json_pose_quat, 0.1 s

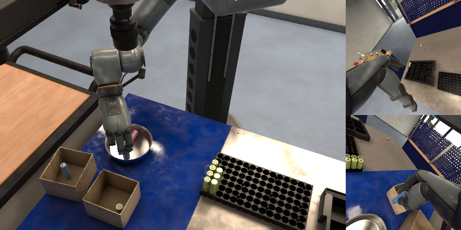R 430 -542 161, 9 -1 -100, 98 -15 9, 8, tips 16 34 123, 25 60 125, 6 58 125, -14 43 56. L 606 -1 479, 0 0 -100, -100 0 0, 96, tips 17 13 122, 29 -106 123, 6 -107 125, -18 -107 121. Camera 993 -623 841, -65 25 -71, 35 94 1
{"right": {"position": [0.430, -0.542, 0.161], "rotation": [0.035, 0.757, 0.652, 0.030], "gripper": 0.008, "thumb": [0.016, 0.034, 0.123], "index": [0.025, 0.060, 0.125], "middle": [0.006, 0.058, 0.125], "ring": [-0.014, 0.043, 0.056]}, "left": {"position": [0.606, -0.001, 0.479], "rotation": [0.000, 0.707, -0.707, 0.000], "gripper": 0.096, "thumb": [0.017, 0.013, 0.122], "index": [0.029, -0.106, 0.123], "middle": [0.006, -0.107, 0.125], "ring": [-0.018, -0.107, 0.121]}}

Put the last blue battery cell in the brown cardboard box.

{"right": {"position": [0.411, -0.595, 0.159], "rotation": [0.034, 0.761, 0.648, 0.026], "gripper": 0.000, "thumb": [0.019, 0.058, 0.114], "index": [0.024, 0.047, 0.120], "middle": [0.006, 0.046, 0.119]}}
